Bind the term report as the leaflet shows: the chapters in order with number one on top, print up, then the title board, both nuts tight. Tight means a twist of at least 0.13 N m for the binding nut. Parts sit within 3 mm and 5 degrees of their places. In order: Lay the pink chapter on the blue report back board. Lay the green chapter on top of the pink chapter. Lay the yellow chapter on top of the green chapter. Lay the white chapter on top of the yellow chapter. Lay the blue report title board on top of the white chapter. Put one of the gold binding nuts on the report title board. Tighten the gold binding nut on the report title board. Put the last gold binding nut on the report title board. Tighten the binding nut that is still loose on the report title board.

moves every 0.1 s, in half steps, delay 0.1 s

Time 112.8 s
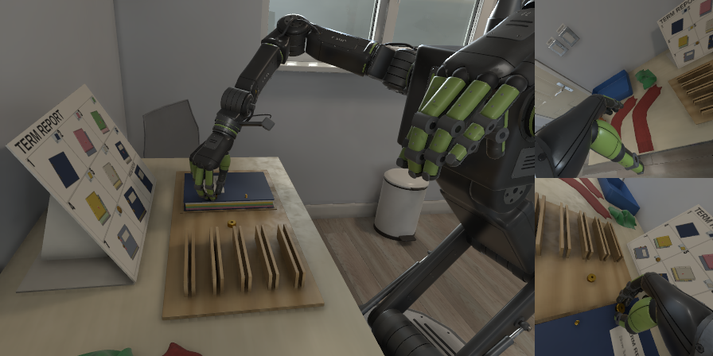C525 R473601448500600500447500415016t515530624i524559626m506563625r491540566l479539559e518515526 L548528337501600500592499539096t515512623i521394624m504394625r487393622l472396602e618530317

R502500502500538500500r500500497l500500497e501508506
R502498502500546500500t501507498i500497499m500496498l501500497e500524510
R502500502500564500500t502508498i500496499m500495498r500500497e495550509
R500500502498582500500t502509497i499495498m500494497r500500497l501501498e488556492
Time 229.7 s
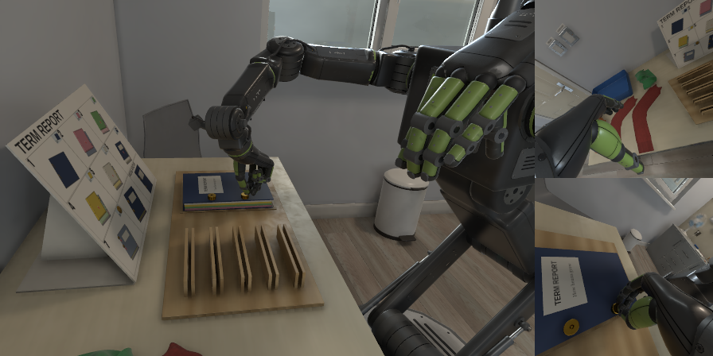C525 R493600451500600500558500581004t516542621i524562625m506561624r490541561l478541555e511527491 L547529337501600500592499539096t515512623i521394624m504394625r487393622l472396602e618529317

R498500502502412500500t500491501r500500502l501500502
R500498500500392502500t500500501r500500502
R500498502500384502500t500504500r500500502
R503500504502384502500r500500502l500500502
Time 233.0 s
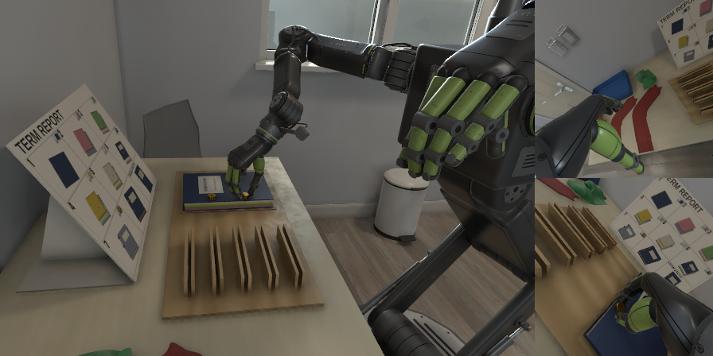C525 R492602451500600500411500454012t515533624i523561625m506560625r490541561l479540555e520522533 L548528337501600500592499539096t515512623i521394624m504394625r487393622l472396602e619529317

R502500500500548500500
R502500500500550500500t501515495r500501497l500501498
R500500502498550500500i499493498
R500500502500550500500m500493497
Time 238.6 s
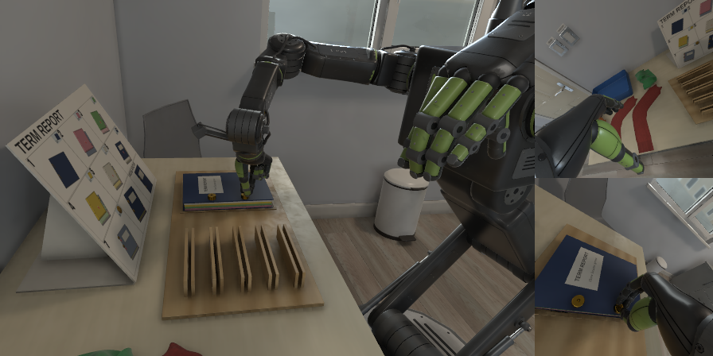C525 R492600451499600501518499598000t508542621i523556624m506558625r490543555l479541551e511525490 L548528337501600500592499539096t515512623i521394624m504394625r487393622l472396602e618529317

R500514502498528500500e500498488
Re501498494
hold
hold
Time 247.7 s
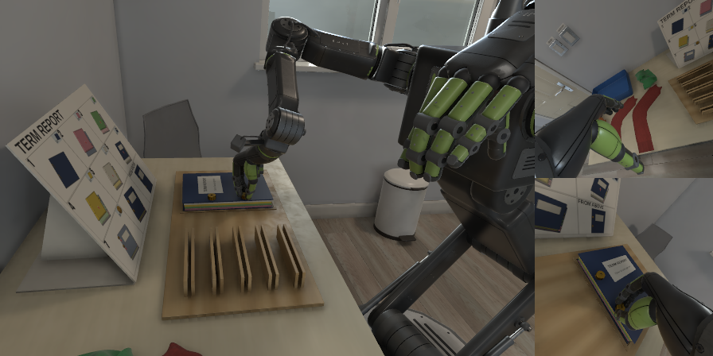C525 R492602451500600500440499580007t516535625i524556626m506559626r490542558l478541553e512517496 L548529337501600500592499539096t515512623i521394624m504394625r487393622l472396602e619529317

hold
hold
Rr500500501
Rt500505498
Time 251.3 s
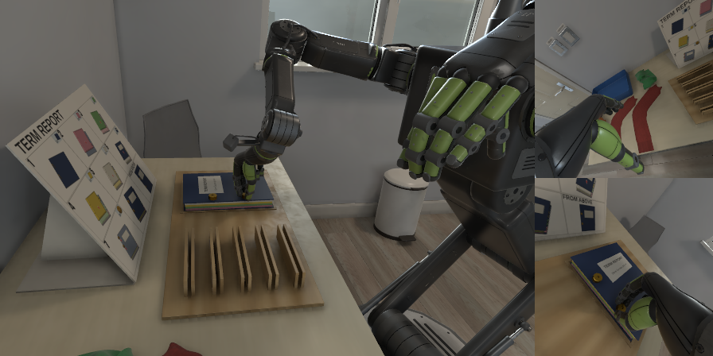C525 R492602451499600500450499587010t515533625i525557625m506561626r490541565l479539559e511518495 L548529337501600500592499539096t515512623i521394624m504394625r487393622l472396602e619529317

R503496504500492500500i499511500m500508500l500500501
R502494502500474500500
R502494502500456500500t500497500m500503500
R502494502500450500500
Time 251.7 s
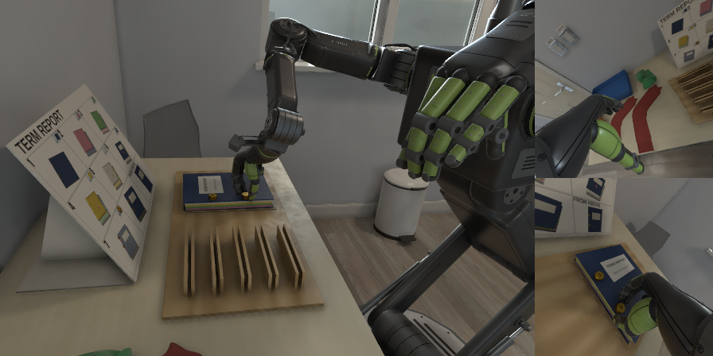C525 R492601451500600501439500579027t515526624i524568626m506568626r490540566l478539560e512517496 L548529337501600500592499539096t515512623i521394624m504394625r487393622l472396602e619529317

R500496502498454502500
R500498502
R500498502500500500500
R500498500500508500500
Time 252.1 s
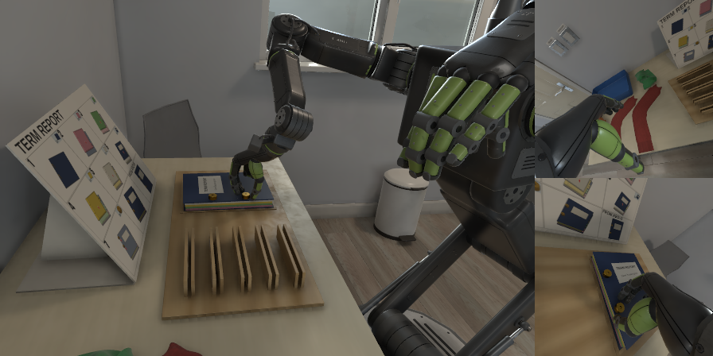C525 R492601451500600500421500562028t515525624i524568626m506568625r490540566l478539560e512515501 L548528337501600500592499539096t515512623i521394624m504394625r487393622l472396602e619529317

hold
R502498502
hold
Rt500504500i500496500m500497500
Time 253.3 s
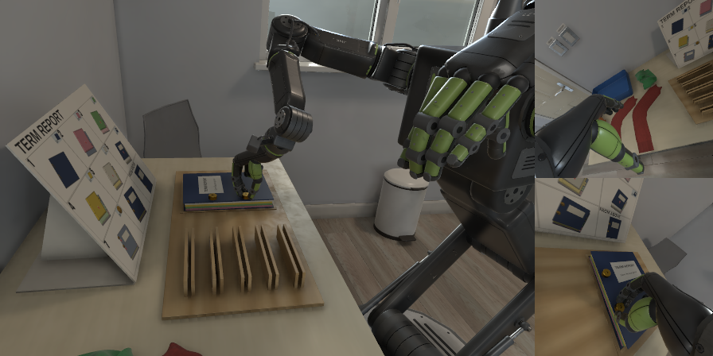C525 R493602451499600500423499564009t515535624i524558625m506559624r490540566l479539559e512515501 L548528337501600500592499539096t515512623i521394624m504394625r487393622l472396602e619529317

Rt500502500i500498500m500499500
Rt501509498i499495499m500497499r500501498l500501499
Rt502512496i498493498m500495498r500500497l501500497
Rt501508498i498496499m500497499r500500497l501500497
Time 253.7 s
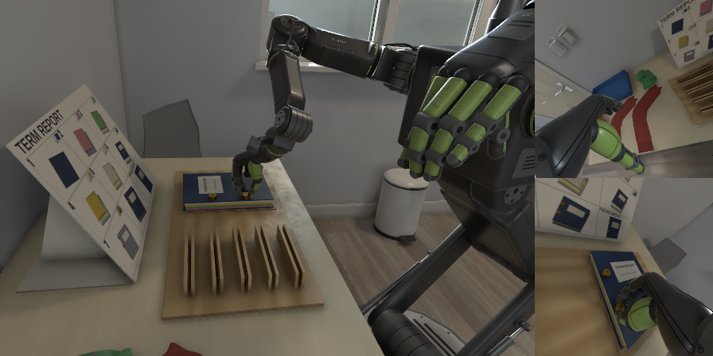C525 R493602451500600500423499564007t515536624i524558625m506558624r490540564l479539558e512516501 L548528337501600500592499539096t515512623i521394624m504394625r487393622l472396602e619529317

Rt501505498i499497499r500500497l501501498
R501508504t501504499i499496499l501500498
R501508504i499497499r500500497l500500498
Ri499495499r500501497l500500498
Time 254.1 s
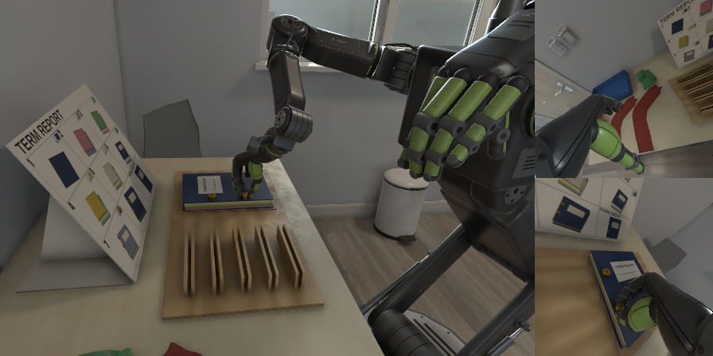C525 R493602451499600500423499564008t515535624i524559625m505557624r490540561l479539555e512516501 L548528337501600500592499539096t515512623i521394624m504394625r487393622l472396602e619529317

Rm501499500l500501498
Ri499495499
Rt500502500i499496499m501500500
Rt501500500i499497499m500501500r500500502l501500501
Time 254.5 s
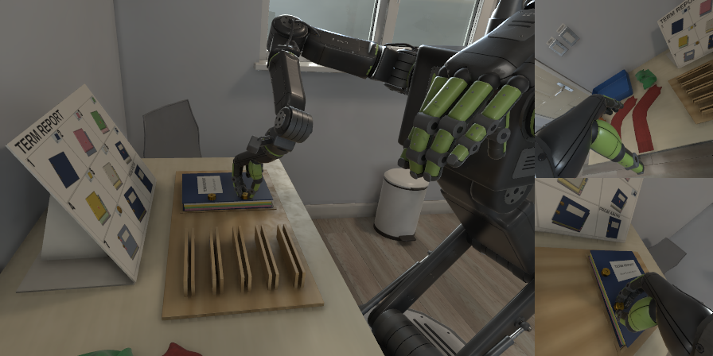C525 R493602451499600500423499564007t514536623i525559626m506557625r490541558l478540553e512516501 L548528337501600500592499539096t515512623i521394624m504394625r487393622l472396602e619529317

Rt501499500i499499499r500500503l501500503
Rt501499500r500500504l501499504
Rt501501500r499500503
Rt501506499i499497499m501499500
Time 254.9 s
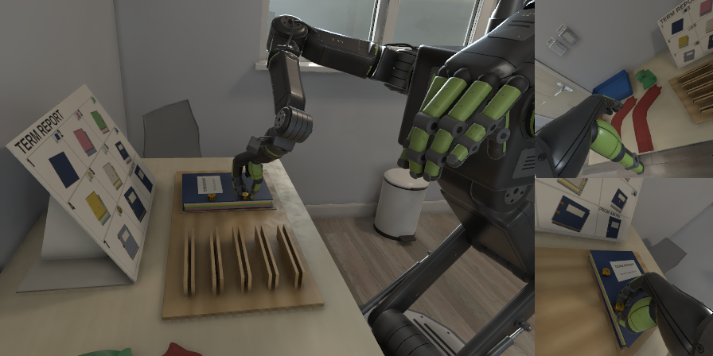C525 R493602451499600500424499564011t515533624i524560626m505558625r491541562l479539557e512516501 L548529337501600500592499539096t515512623i521394624m504394625r487393622l472396602e619529317

Rt501510498i499495499m501497499r500500499l500501498
Rt501511497i499494498m500496498r500500497l501501498
Rl501501498
Rt501503500i499496499m501500500r500500497l501501498
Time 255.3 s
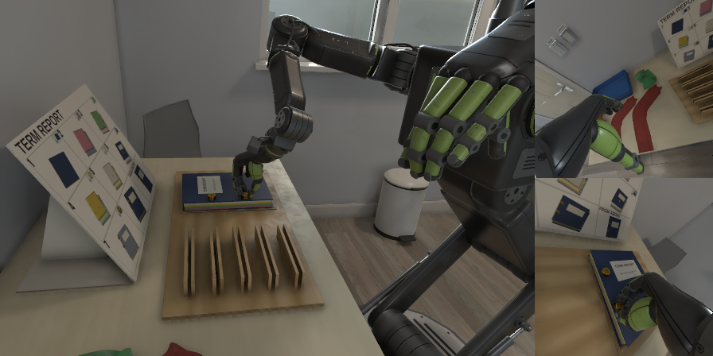C525 R493602451499600500424499564006t514537623i524560626m505556624r490541561l478540555e512516501 L548528337501600500592499539096t515512623i521394624m504394625r487393622l472396602e619529317

Rm501501501
Rr500501498l500500498
R496508501500510500500t501500500i499497499m500501501r500501500l500499500
R494508501500528498500m500501500r500500502l501499501
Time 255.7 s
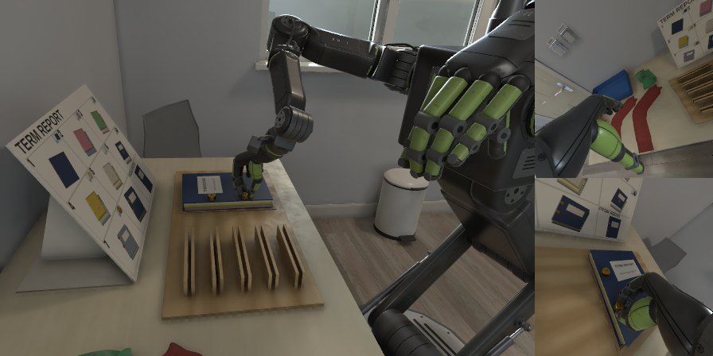C525 R493602452499600500424499565007t514537624i524560626m506557625r490541559l478541553e512516501 L548528337501600500592499539096t515512623i521394624m504394625r487393622l472396602e619529317

R494508501500532498500t501500500i500498499r500500503l501499503
R496508501500518500500m501501500r499499503
Rt501503500m501500500
Rt501506499i499497499m501498499
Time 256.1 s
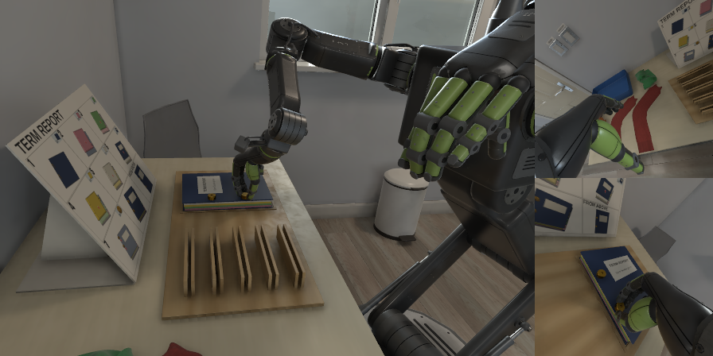C525 R492602451500600501436499577010t515534624i524559625m506559625r490541562l478539556e512517498 L548529337501600500592499539096t515512623i521394624m504394625r487393622l472396602e619529317

Rr500501499l501501499
Rr500501498l501501498
Rt501504499
Ri499498500m500499500
hold
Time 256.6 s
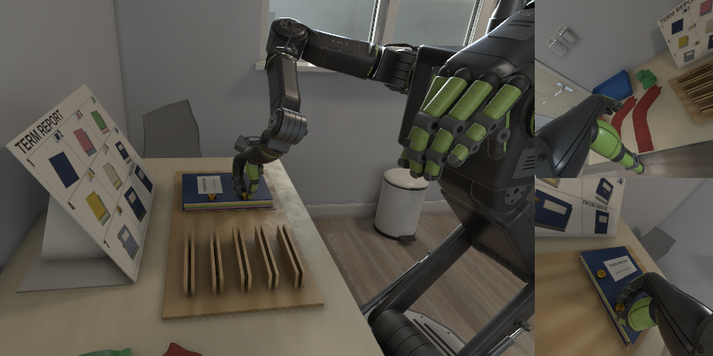C525 R492602451500600500436499577009t515534624i524559625m506558625r490541561l478540555e512517498 L548528337501600500592499539096t515512623i521394624m504394625r487393622l472396602e618529317

Ri499497500
Rt500503499i500498499
R498508502500508500500t500502500i500499500m501500500r500500501l501499501
R498508500498528498500t500502500r500500502l501499502
R498508500498534498500t501505499i499498499m501499499
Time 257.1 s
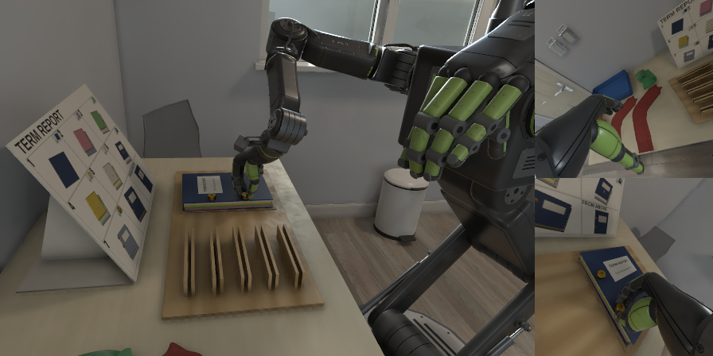C525 R492602451499600501438499578010t515534624i524559625m506559625r490541561l478540555e512517497 L548528337501600500592499539096t515512623i521394624m504394625r487393622l472396602e619529317

Rt501502500i499500500m500499500
Rr500500501l500500501
Rt500504499i500499500m500498500
hold
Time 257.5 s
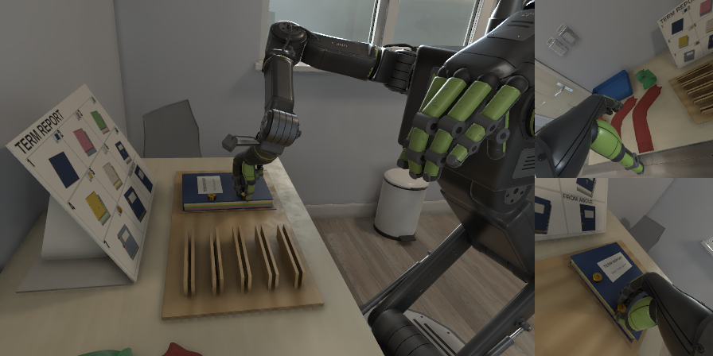C525 R492602451500600500450500587012t516532625i524559625m506559625r490541563l478539557e511519495 L548529337501600500592499539096t515512623i521394624m504394625r487393622l472396602e618529317

R502508502500500500500
Rt499503499i499500500
hold
Rt500504499i499499500
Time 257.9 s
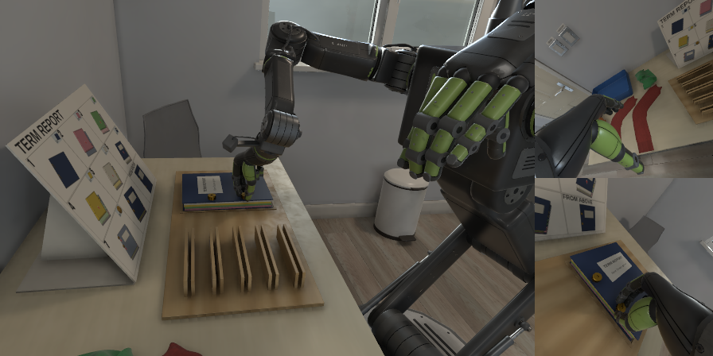C525 R492602451499600501450499587011t515533625i524558625m506559625r490541563l478539557e511519495 L548529337501600500592499539096t515512623i521394624m504394625r487393622l472396602e619529317

Rt500505499m501498500r500500499l501500499
Rt500507498i500498499m501498499r500500498
Rl501501498
Rt500504499i500499500r500500498
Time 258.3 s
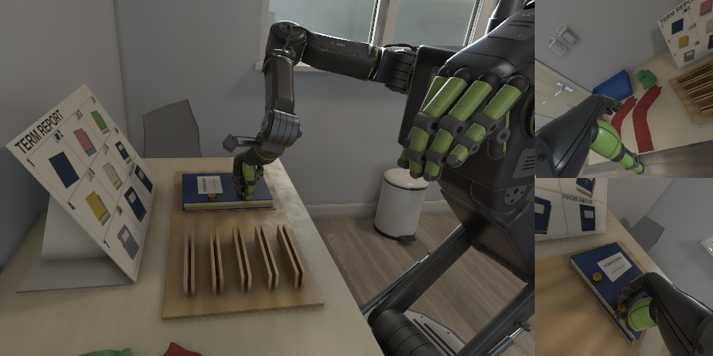C525 R492602451499600501450499587009t516534624i524558625m506559625r490541562l478539556e511519495 L548528337501600500592499539096t515512623i521394624m504394625r487393622l472396602e619529317

Rt500505499
R501506504t500508498i499498500m500496499r500501498l500500499
Rr499501498l500501498
Rt500506498m500497499r499501498
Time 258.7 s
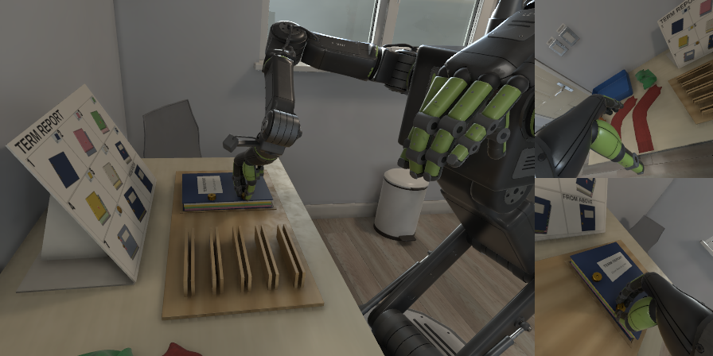C525 R492602451499600500450499587008t516535624i524558625m506559625r490541560l478540555e511519495 L548528337501600500592499539096t515512623i521394624m504394625r487393622l472396602e619529317

Rt500504499i500499499m500498499
R499504504m500499499l501500500
R499500504t499501500i500501500m500501500r500499503l501499503
R501496504500496500500t499498500i499503500m501504500r500499505l501499504
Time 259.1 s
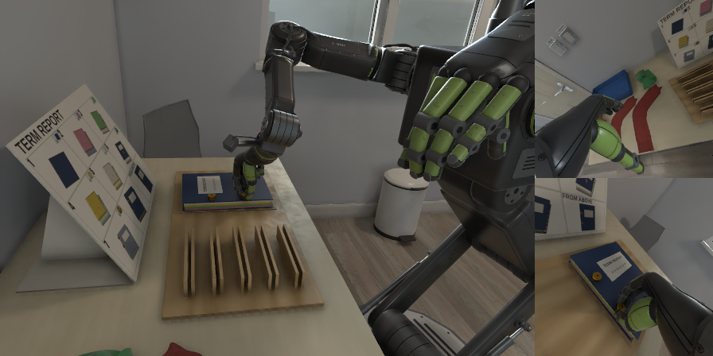C525 R492602451500600500450499587009t516534624i524558625m505558625r490542559l478541554e511519495 L548529337501600500592499539096t515512623i521394624m504394625r487393622l472396602e618529317

R501494504500488500500t499497500i499503500m501503500r500499506l501499504
R501494504500488500500t500504500i500496500m501497500l501499504
R502494502498494500500t501508498i500497499m500497499l500499502
R502496502t501516495i499493498m499494497r500500498l500500498
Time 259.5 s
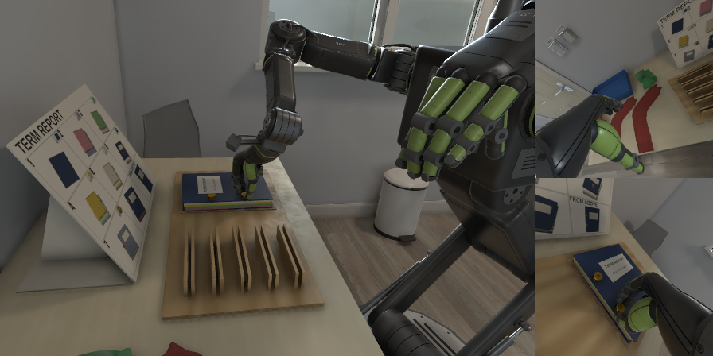C525 R492601451500600500445500583013t515532625i524560625m507560625r490540565l479539559e511518496 L547529337501600500592499539096t515512623i521394624m504394625r487393622l472396602e619529317

Rt502521492i498491497m499491496r500500497l501500497
Rt502520493
Rm500492497r500500497l501501498
R499500504i498490496l500500498
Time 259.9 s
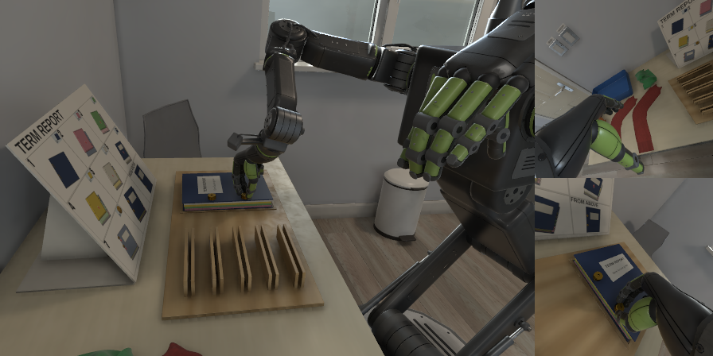C525 R492601451500600500444500583011t515535624i524560625m506560625r490540563l479539556e512518497 L548528337501600500592499539096t515512623i521394624m504394625r487393622l472396602e619529317

R499504504r500500497l500500498
R498508502r500501497l500500498
R500510502
R500512502r500501497l500501498
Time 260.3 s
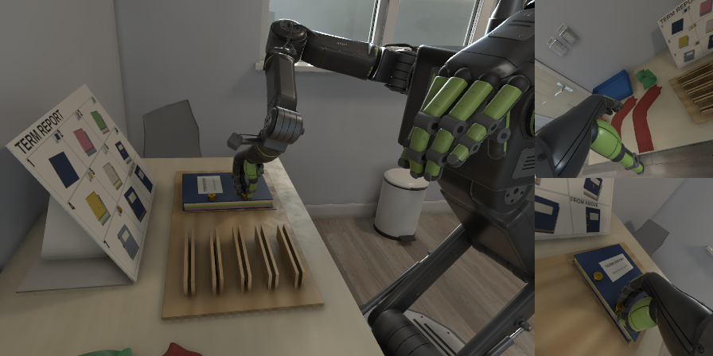C525 R492601451500600500445500583010t514534624i524560625m506560625r490541559l479540554e511518497 L548528337501600500592499539096t515512623i521394624m504394625r487393622l472396602e619529317

hold
hold
Rt504520493r500501499l500501499
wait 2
R501508504500510500500e500500488
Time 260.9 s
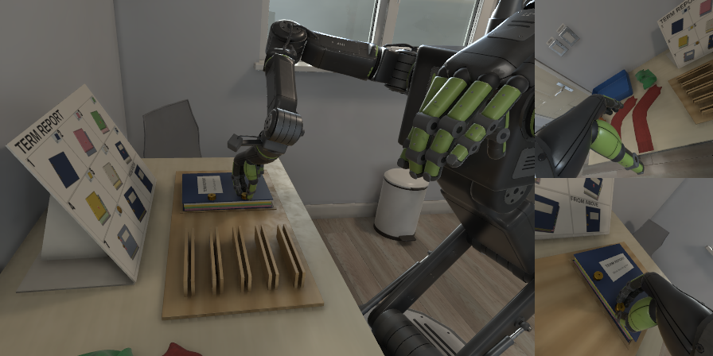C525 R492602451499600500445500583011t514534624i524559625m506559624r490542556l478542551e511518496 L548529337501600500592499539096t515512623i521394624m504394625r487393622l472396602e619529317

R501508504500520500500
R500508502500516498500
hold
R499506504500502500500t503517494i498493498r499501499
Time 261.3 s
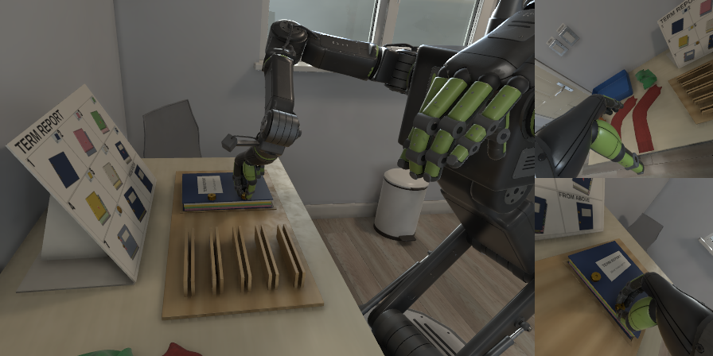C525 R492602451500600500453500588005t514538623i524558624m505558624r490542556l478542551e511518494 L548529337501600500592499539096t515512623i521394624m504394625r487393622l472396602e619529317

Rt503516494
hold
Ri497491497
hold
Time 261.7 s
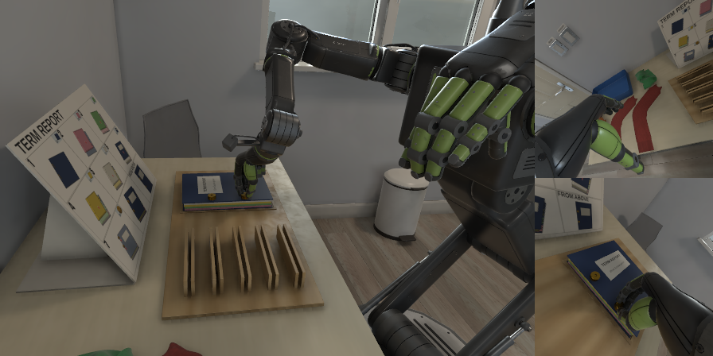C525 R493602451500600500453500588000t513541622i524559625m505555623r489543555l478542551e511518494 L548528337501600500592499539096t515512623i521394624m504394625r487393622l472396602e619529317

R495510505500508500500t504510497i498491497
R495516505500518500500t504511496
R496520503500518500500
R496520501500510500500
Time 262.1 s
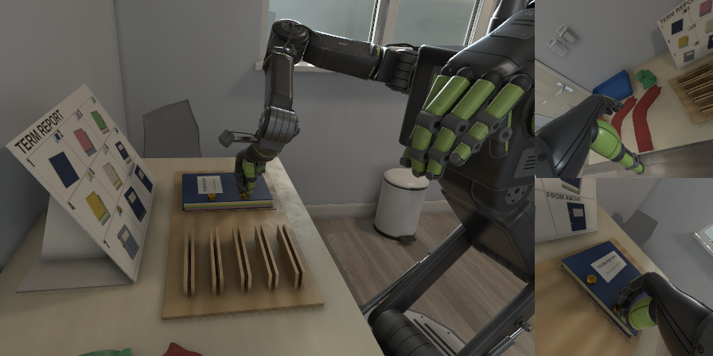C525 R492600451499600500460500592000t512541622i524556624m505555623r489543555l478542551e511518494 L548528337501600500592499539096t515512623i521394624m504394625r487393622l472396602e618529317

R496520501500504498500
hold
hold
R496520503500512498500
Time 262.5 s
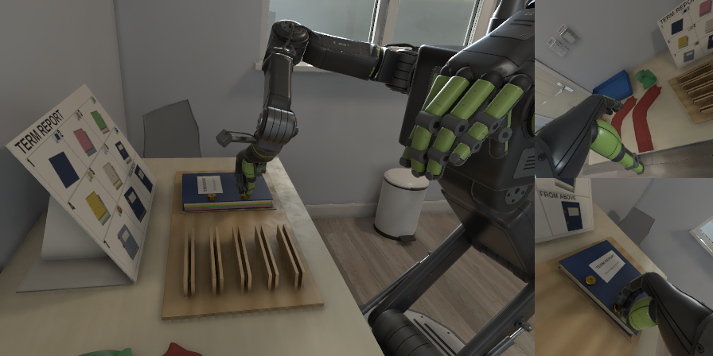C525 R492600451499600501463499593000t512541622i524556624m505556623r489543555l478542551e511518493 L548528337501600500592499539096t515512623i521394624m504394625r487393622l472396602e618529317

R496520501498522498500
R498520500498518498500
hold
hold
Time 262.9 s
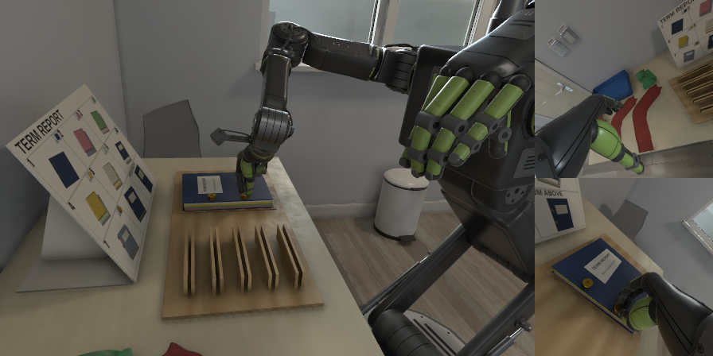C525 R492600451499600500473500596000t511541622i524556624m505556623r489543555l478542551e511519493 L548528337501600500592499539096t515512623i521394624m504394625r487393622l472396602e618529317

R498522500500512498500
R496522501500522498500
R496522501500516498500
hold
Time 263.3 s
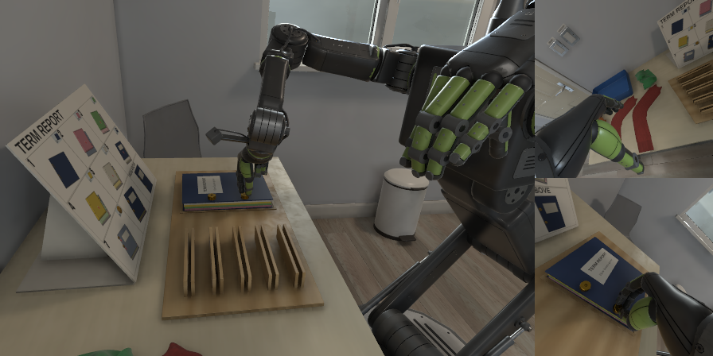C525 R492600451499600501482499598000t510541622i524556624m505557623r489543555l478542551e511520492 L548528337501600500592499539096t515512623i521394624m504394625r487393622l472396602e619529317

hold
R498522500498512498500
R498524500498522498500
R498524500500516498500
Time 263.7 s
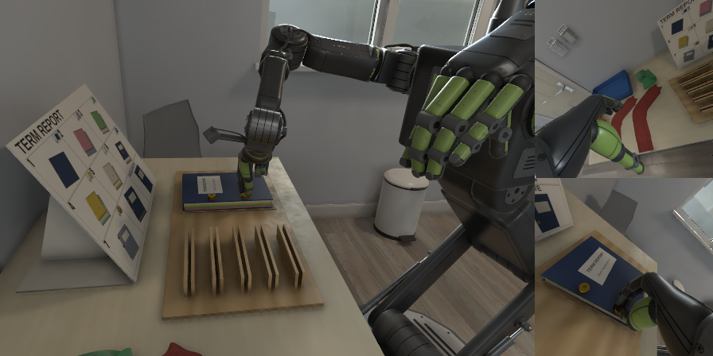C525 R492600451499600500488499599000t509542622i524556624m505557623r489543555l478542551e511521491 L548528337501600500592499539096t515512623i521394624m504394625r487393622l472396602e618529317

hold
R498522500498502498500
hold
R498522500498502498500
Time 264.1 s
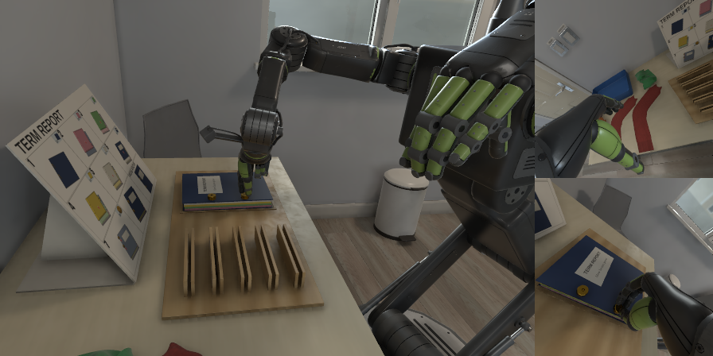C525 R492600451499600501493499600000t508542622i524555624m505557624r489543555l478542551e511522491 L548528337501600500592499539096t515512623i521394624m504394625r487393622l472396602e618529317

R498522500500512498500
R498524500500520498500
R498524500498516498500
hold
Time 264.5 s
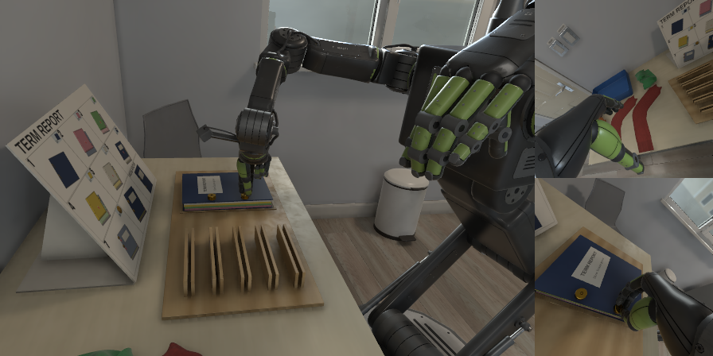C525 R492600451500600501502499600000t507542621i524555624m505558624r489543555l478542551e511522490 L548528337501600500592499539096t515512623i521394624m504394625r487393622l472396602e618529317

hold
R500524500500512500500
R502524500500522500500
R502524500498516498500
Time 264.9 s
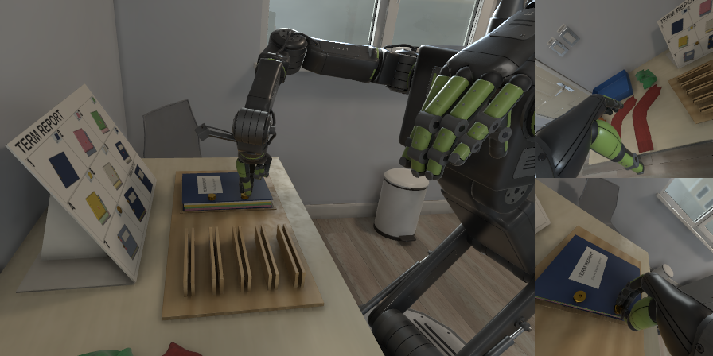C525 R492600451499600501509499600000t507542621i524555623m506558624r489543555l478542551e511523490 L548528337501600500592499539096t515512623i521394624m504394625r487393622l472396602e618529317

hold
hold
hold
R504524499500512498500
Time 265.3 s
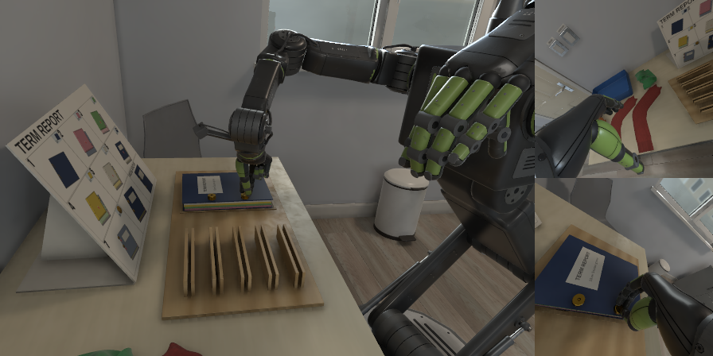C525 R492600451499600500514500599000t506543621i524555623m506558624r489543555l478542551e511523490 L548528337501600500592499539096t515512623i521394624m504394625r487393622l472396602e618529317

R504524497500522498500
R504524497498518498500
hold
hold
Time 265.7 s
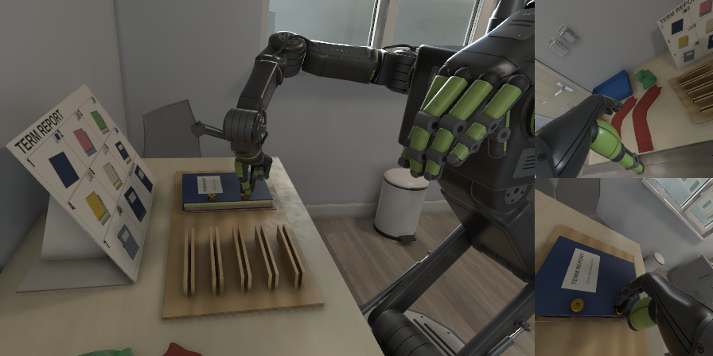C525 R492600451498600501524500597000t505543621i524554623m506558624r489543555l478542551e511524489 L548528337501600500592499539096t515512623i521394624m504394625r487393622l472396602e619529317

R504524497499506496500t510510497m500493497
R504524497499510496500t509506499i499498500m500495498r500499502l500499501
R506524497498508498500t507499501i500502501m500498500r501498507l501497503
Rt506493503i500504502m500500501r500499506l501498507
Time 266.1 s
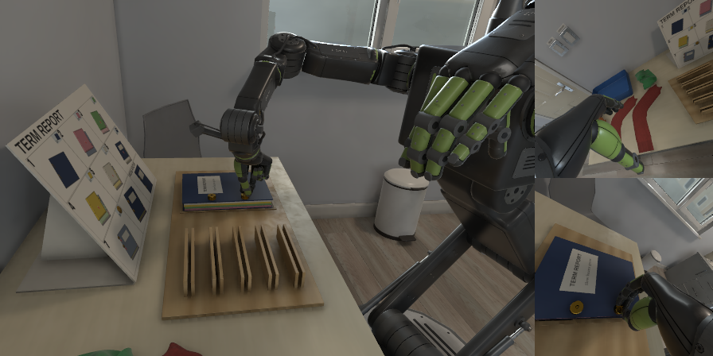C525 R492600451499600502529499596000t505543621i524554623m506558624r489542557l478541552e511525489 L548528337501600500592499539096t515512623i521394624m504394625r487393622l472396602e619529317

Rt506492503i500505502r500498507
Rt508491504i500505503r500499505l500500504
Rt510490504i500506503m500500501
Rt511489504i500507503l500500501
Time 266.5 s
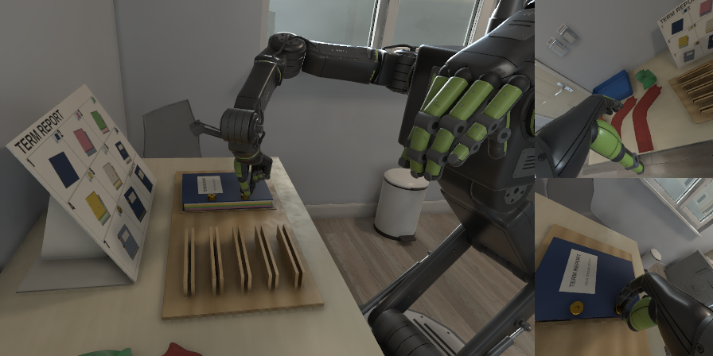C525 R492600451498600501530499596001t508541622i524555624m506559625r490540565l479539558e511525489 L548528337501600500592499539096t515512623i521394624m504394625r487393622l472396602e619529317

R504526499t513488504i500508503
R504528499497506496500t512488504
R502532502497510496500t511488504i500508503
R504532501499508496500t508488503i500508503m500498499
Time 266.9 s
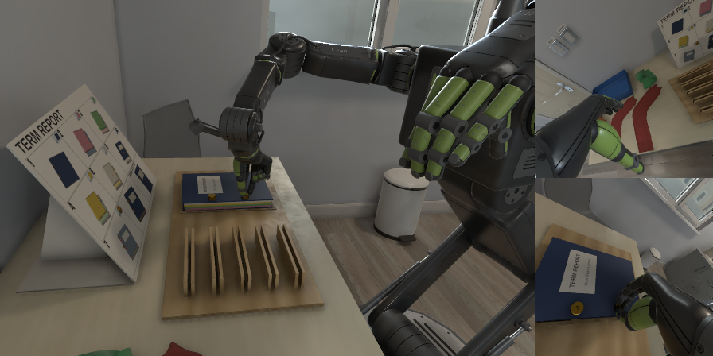C525 R492600451498600501532500595009t519534625i523555624m506560626r490540566l478539559e511525489 L548528337501600500592499539096t515512623i521394624m504394625r487393622l472396602e619529317

Rt498500500i500510503
Rt494506498
Rt493507498i500499499
Rt495506499i500496499
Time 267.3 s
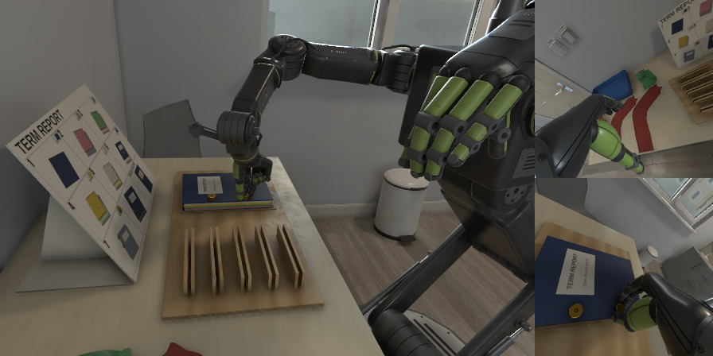C525 R492602451499600502534498594016t519530625i523564627m506559625r490540566l478539559e511526488 L548528337501600500592499539096t515512623i521394624m504394625r487393622l472396602e619529317

Ri500495499
Rt499504499
Rt501509497i500495499m500498499r500500498l501500499
Rt502509497m500496499r500500497l501500497
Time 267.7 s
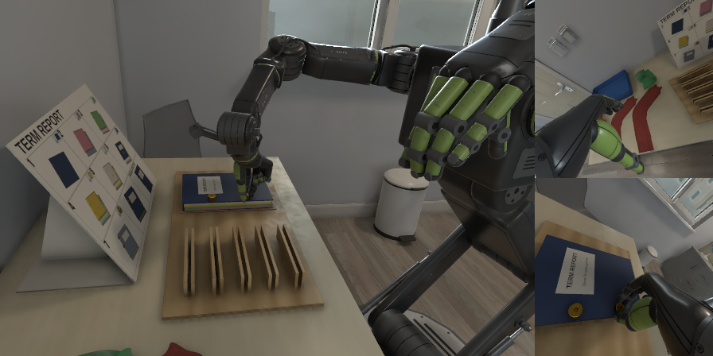C525 R492602451500600502534499594011t514533625i523559625m506557625r490540566l478539559e511526488 L548528337501600500592499539096t515512623i521394624m504394625r487393622l472396602e619529317

Rt502507498m500497500r500500497
R498516502498506500500i500499500r500500497
R499518504498516500500m500501500r500500497l501501498
R499520504498520500500
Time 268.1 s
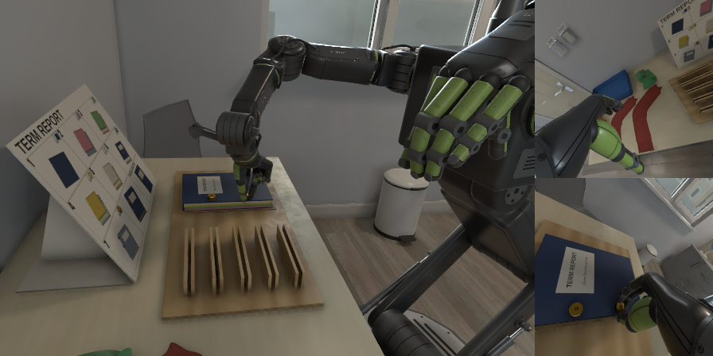C525 R492602450499600501537499593008t514534624i524559625m506555624r490540562l479539556e511526488 L548528337501600500592499539096t515512623i521394624m504394625r487393622l472396602e619529317

R498520502498512498500t501503499i499500500m501501500r500501499l500501499
Rt501503499
Rt502505499i499500500
Rt502508498i499499500m500498500
R498518502498506500500t502510498i499498500m500497500r500501498l500501498
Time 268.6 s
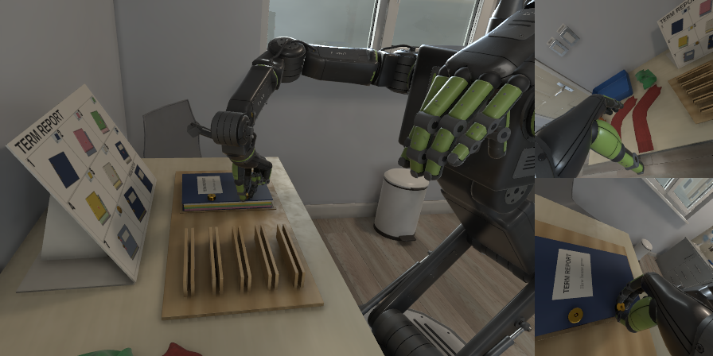C525 R492602451500600501544499590007t514534624i524557624m506556624r490541561l479540555e511527488 L548528337501600500592499539096t515512623i521394624m504394625r487393622l472396602e618529317

R498516500498520500500
R498516500498524500500t503509498r500501497l500501498
Rt503508498m501497500l500500498
R498516502500504500500t503505499i500499500m501499500
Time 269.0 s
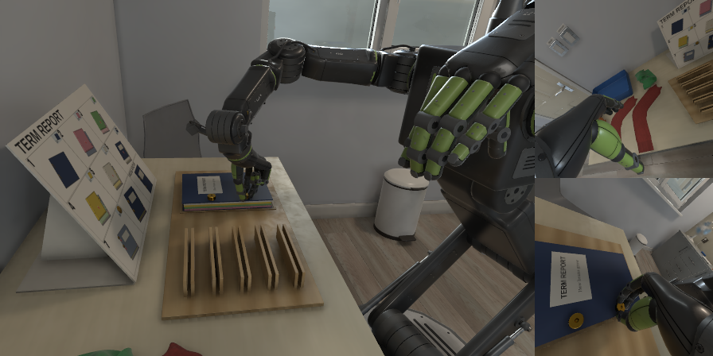C525 R492602451500600500553500585006t512535624i524557625m506556624r490542558l478541553e511528489 L548528337501600500592499539096t515512623i521394624m504394625r487393622l472396602e618529317

R498518502t503504499r499500501l501499501
Rt502502499i500499500r499499502l501499502
Rt502502500m500501501r500499503l501499503
R498516502498506500500t502502500i499499500r500499503l501499503
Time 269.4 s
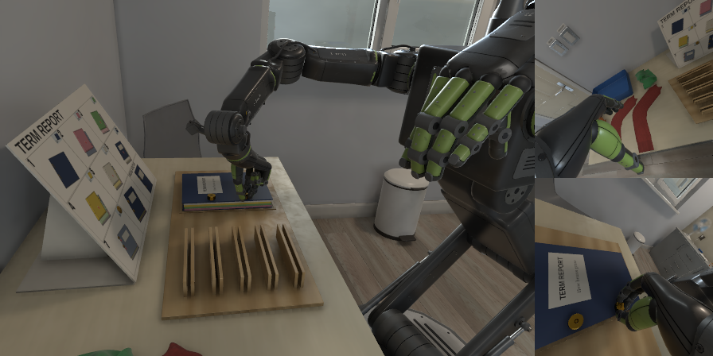C525 R492602450500600501555499584006t513535624i524559625m506555624r490542559l478540553e511528488 L548528337501600500592499539096t515512623i521394624m504394625r487393622l472396602e619529317

R499516504498518500500m500503501r500499503
R499516504498522500500m501501501l501500502
R499514504498514498500t501502499r500500502
Rl500500501
